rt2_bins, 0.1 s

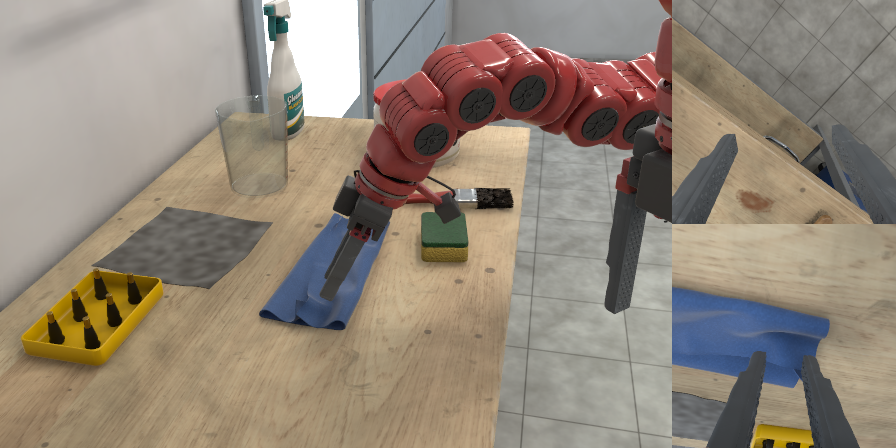R 755 -321 50, 35 -26 -90, 60 80 0, 30. L 707 97 222, 0 0 -100, 0 100 0, 80. Camera 1096 342 529, -41 -78 -47, -87 49 -4

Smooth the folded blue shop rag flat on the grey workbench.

0 129 129 128 128 129 126 159 128 128 128 128 128 128 0
